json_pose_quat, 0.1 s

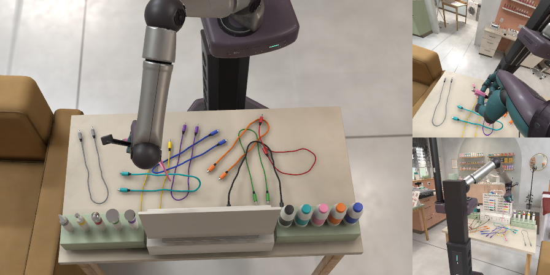R 357 -403 1124, -13 -34 -93, -94 35 0, 1, tips 17 35 105, 19 57 107, 7 45 63, -10 42 56, -22 42 51. Base. Camera 1097 -319 2581, -44 8 -90, 22 98 -1
{"arm": {"position": [0.357, -0.403, 1.124], "rotation": [0.151, 0.561, -0.807, 0.106], "gripper": 0.001, "thumb": [0.017, 0.035, 0.105], "index": [0.019, 0.057, 0.107], "middle": [0.007, 0.045, 0.063], "ring": [-0.010, 0.042, 0.056], "little": [-0.022, 0.042, 0.051]}, "base": [0.000, 0.000, 0.000]}

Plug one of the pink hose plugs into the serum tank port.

{"arm": {"position": [0.382, -0.388, 1.182], "rotation": [0.152, 0.599, -0.778, 0.114], "gripper": 0.000, "thumb": [0.021, 0.053, 0.095], "index": [0.023, 0.039, 0.096], "ring": [-0.011, 0.042, 0.057]}}
